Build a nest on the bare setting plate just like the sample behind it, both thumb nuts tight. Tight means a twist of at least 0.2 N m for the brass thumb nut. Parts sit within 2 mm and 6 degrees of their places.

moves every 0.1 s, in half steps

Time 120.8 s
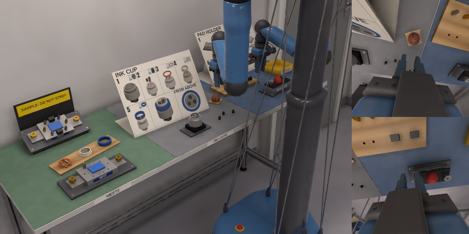C530 R600719732500600501577500563024e655678677 L547719700500600500577500563023e554682623

L535498599
L538498598
L539498597
L537498597501502499500
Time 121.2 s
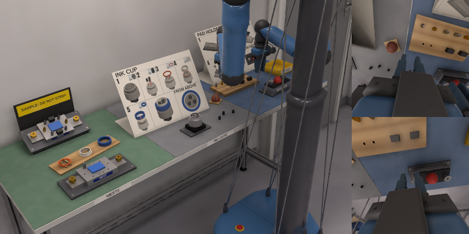C530 R600719733500600501577500563024e655678677 L555719722500600500578500563023e554680645

L535498599
L535498599
L537500597
L538502596
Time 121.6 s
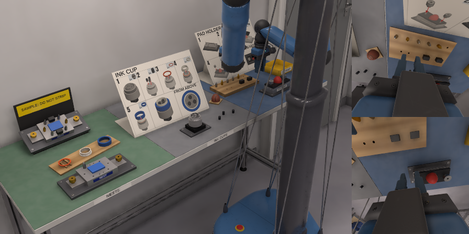C530 R600719733500600501577499563024e655678677 L563719744500600499579500562023e557673665

L536518580
L530538559
L519552530503498500500
L505554507
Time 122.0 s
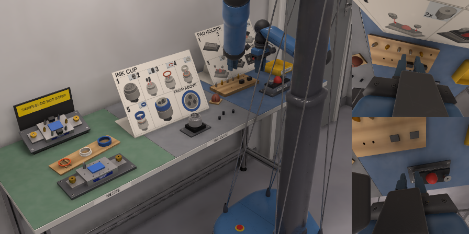C530 R601719733500600500577500563024e655678677 L569726757500600500578500562023e560666678

L499538499
L497518497
L499504499500500500500
hold
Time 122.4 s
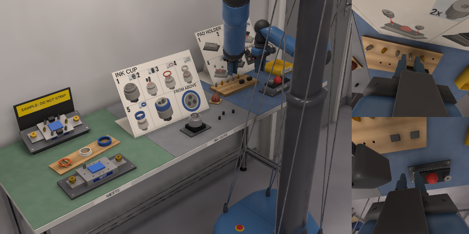C530 R600719732500600501577500563024e655678677 L569731757500600500578500563023e560666678

hold
hold
hold
hold
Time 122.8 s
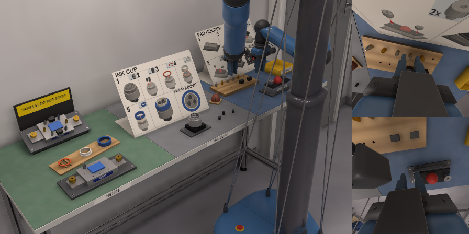C530 R600719733500600500577500563024e655678677 L569731757500600500578500563023e560666678

L499500499
hold
hold
hold
L500514500
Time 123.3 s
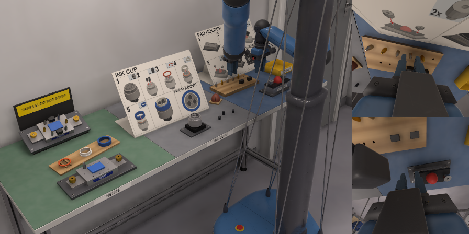C530 R600719733500600500577500563024e655678677 L569731757500600500578500563023e560666678

L499530501
L500536500
L500532500
L500520500
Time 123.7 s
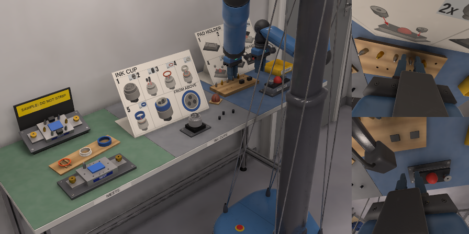C530 R600719733500600501577500563024e655678677 L569738757500600500578500563023e560665679

L500508500
hold
hold
L500500500500500500476
hold
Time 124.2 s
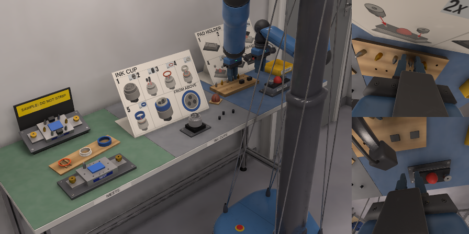C530 R600719733500600501577500563024e655678677 L569740757500600500578500563023e560665679

hold
hold
hold
hold
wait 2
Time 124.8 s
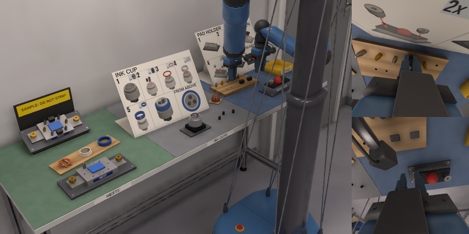C530 R600719733500600500577500563024e655678677 L569740757500600500578500563010e560665679

L500470500
L499438499
L495416490
L489410477
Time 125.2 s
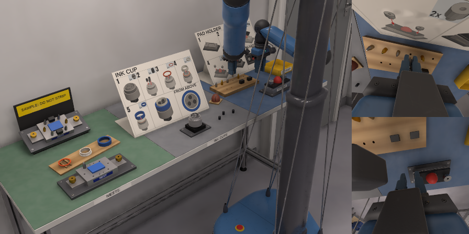C530 R600719733500600500577500563024e655678677 L568728757500600500578500563010e560667677

L473434449
R497500503 L457468419
R484500521 L451490402
R467498543 L448498400
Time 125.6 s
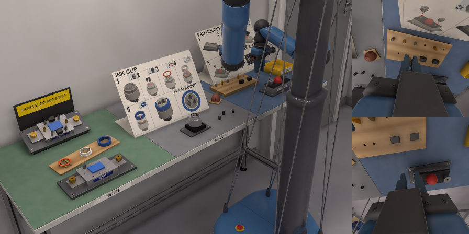C530 R599719735500600500577500563024e653679679 L561718741500600501578499563010e556674662

R451498564 L446502398
R442500577 L446502401
R439500583500502500500 L448502402
R441502581 L449502401
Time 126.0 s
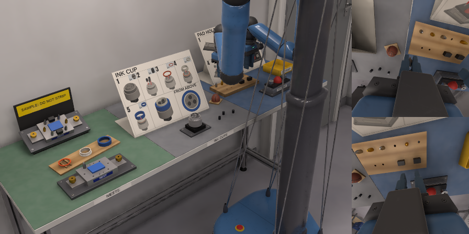C530 R587719750500600500578500563024e639682693 L549718720501600501578499563010e553680642

R450520571 L449502398
R461540556 L448502400
R478552531 L448500400499498501500
R492552509 L449500398
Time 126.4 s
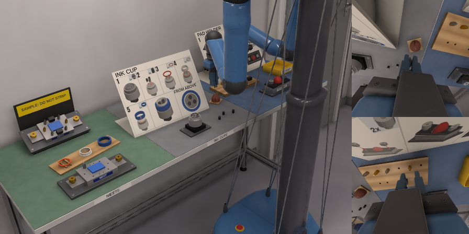C530 R578725762500600500578500563024e630681704 L539719700501600501578499563010e555682622

R501534499 L449502398
R503514497 L449502401
L454500411
L462500423
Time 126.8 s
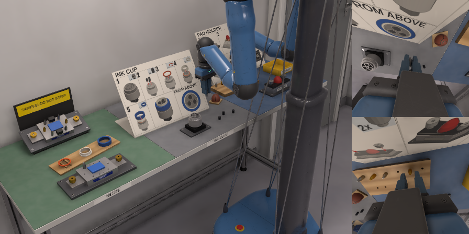C530 R578731762500600500578500563024e630681703 L529719679501600501577499563010e564679608

L476502455
hold
L499500499
hold
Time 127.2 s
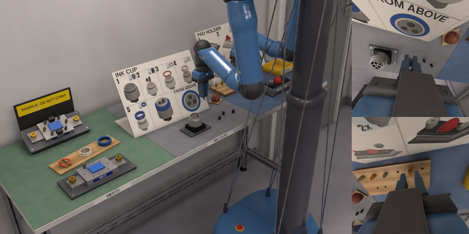C530 R578731763500600500578500563024e631681703 L525719671500600500577500563010e568678606

R500500500
hold
hold
R499498499
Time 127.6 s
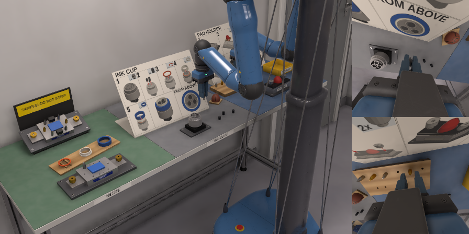C530 R578731762500600500578500563024e631681703 L525719671500600500577500563010e568678606

hold
hold
hold
R500516500
R499530499
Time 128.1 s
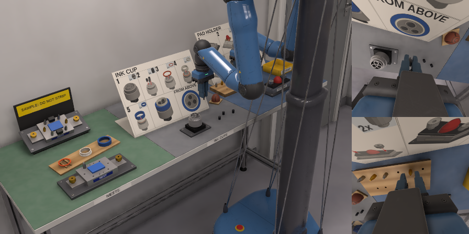C530 R578733763500600500578500563024e631681703 L525719671500600500577500563010e568678606

R499536499
R500534500
R500522500
R500508500
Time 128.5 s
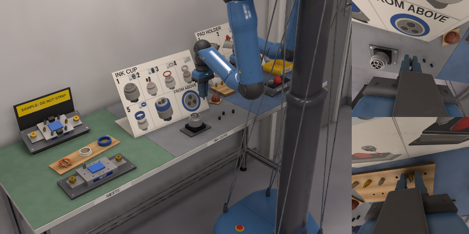C530 R577740762500600500578500563024e631681703 L525719671500600500577500563010e568678606

hold
hold
R501500499500500500476
hold
hold
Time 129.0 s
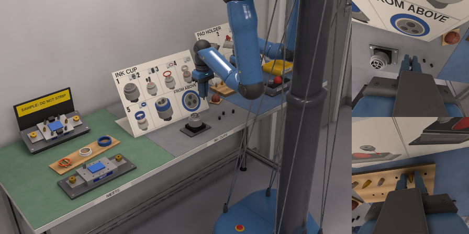C530 R577740762500600500578500563024e631681702 L525719671500600500577500563010e568678606

hold
hold
hold
hold
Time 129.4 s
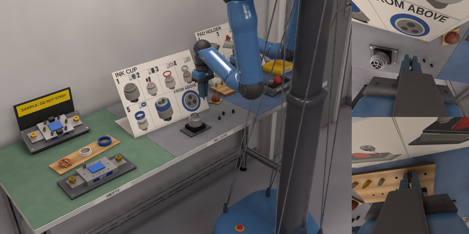C530 R577740762500600500578500563010e631681702 L525719671500600500577500563010e568678606

hold
R500472500 L522500509500514500500
R500442500 L542500519500528500500
R500418494 L552498523501534499500
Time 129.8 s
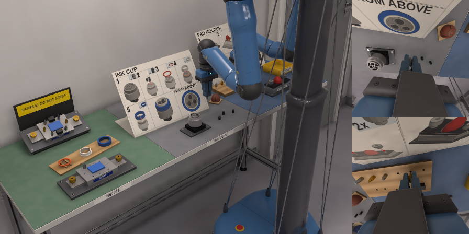C530 R577731762500600501578500563010e631681703 L530719673500600500585500552010e566678604

R500410482 L554498524501534499500
R501432448 L554500524500536500500
R502464416 L554500524501536499500
R504486399 L552498523501534499500
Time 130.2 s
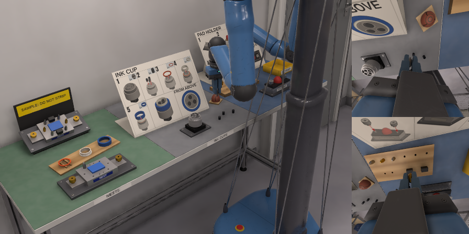C530 R578719749500600501578499563010e634682698 L542719679500600500596500527010e560678603

R505496392 L546498520501530499500
R504500391 L529500513499518499500
R504502394497498500500 L510500504499506499500
R503502409
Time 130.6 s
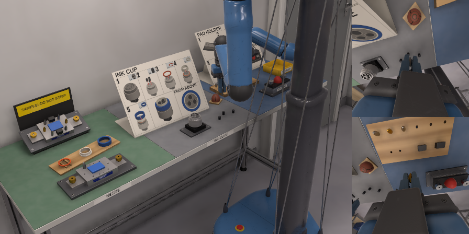C530 R579719726500600501577499563010e646681690 L547719681500600500599500516010e557679604

R503502428
R500502457
R501502484
hold
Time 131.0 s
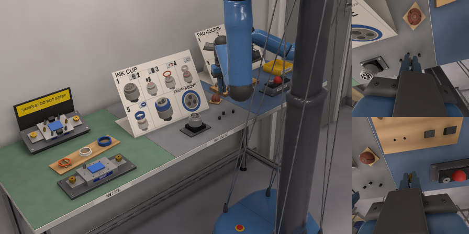C530 R580719718500600500578500563010e651681690 L547719681500600500599500516010e557679604

hold
hold
hold
B499501501
B497505503
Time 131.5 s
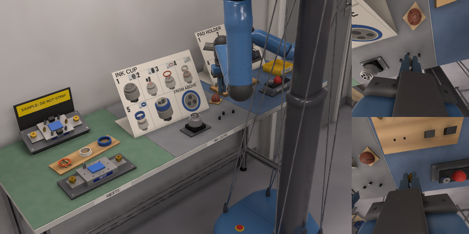C530 R579719718500600500577500563010e651681689 L547719681500600500599500516010e557679604

B493510505
B489514508
B485519511
B482523513
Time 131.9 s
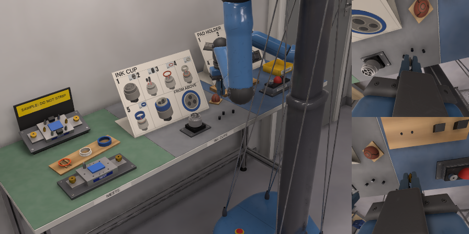C530 R576719711500600500576500565010e648681683 L545719673500600499598500519010e556679596

B479527515
B477530518
B475533520
B473535520
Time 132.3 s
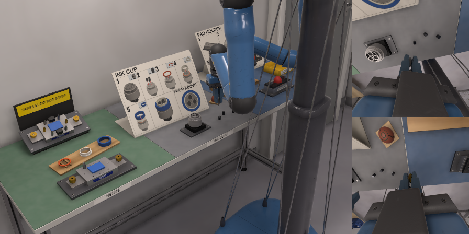C530 R569719692500600500572500569010e642681669 L540719653500600500597500524010e555679577

B471537521
B470538522
B470538523
B470538523
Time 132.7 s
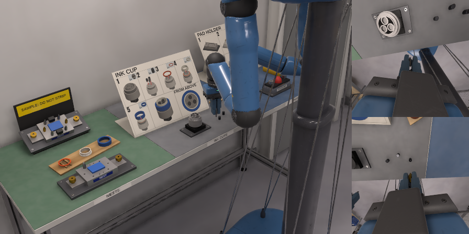C530 R562719672500600500568500573010e636681651 L535719630500600500596500530010e556679552

B471538522
B472536521
B473534520
B475531519
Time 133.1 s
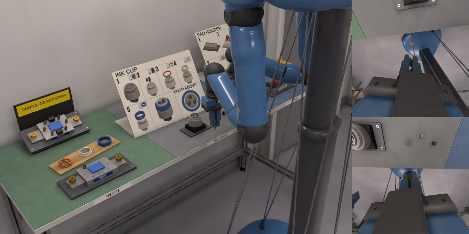C530 R556719645500600500562500578010e632681632 L532719602500600500593500537010e558679529

B478528517
B481525515
B484522512
B488517510
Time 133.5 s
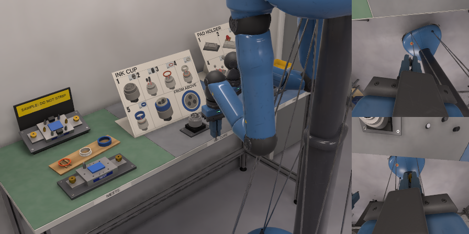C530 R553719630500600500559500581010e629681619 L531719586500600500591500541010e560679513

R499500504 B491512507
B494507504
B498503502
B503503502
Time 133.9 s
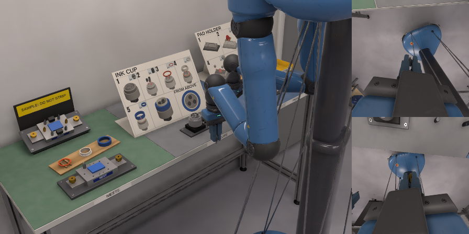C530 R552719623500600500557500582010e628681615 L531719579500600500591500542010e561679508

B509507504
B515512508
B521517511
B525522514
